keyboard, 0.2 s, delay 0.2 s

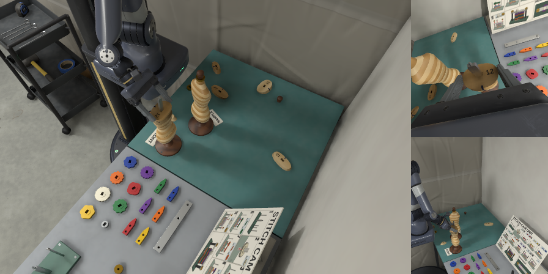R -142 756 577, 61 71 -37, -52 0 -85, 79. Base. Camera 986, 1 85 53, 100 -1 0

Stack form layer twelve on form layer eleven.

> f4 z14
